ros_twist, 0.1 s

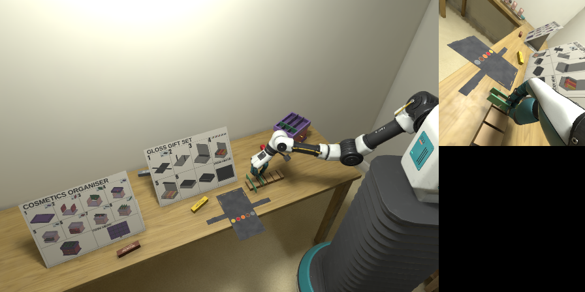R 573 -230 853, 1 0 -100, 87 49 1, 0, tips 15 40 124, 23 53 125, 7 53 125, -10 41 57, -22 41 52. Base. Camera 640 740 1981, 10 -71 -69, -99 -12 -2

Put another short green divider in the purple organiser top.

twist: {linear: {x: -0.041, y: -0.093, z: 0.063}, angular: {x: 0.00, y: 0.00, z: 0.09}}
gripper: {position: 0.000}
thumb: {thumb_x: 0.000, thumb_y: 0.000, thumb_z: 0.000}
index: {index_x: 0.000, index_y: 0.000, index_z: 0.000}
middle: {middle_x: 0.000, middle_y: 0.000, middle_z: 0.000}
ring: {ring_x: 0.000, ring_y: 0.000, ring_z: 0.000}
little: {little_x: 0.000, little_y: 0.000, little_z: 0.000}
cmd_vel: {linear: {x: 0.000, y: 0.000}, angular: {z: 0.00}}
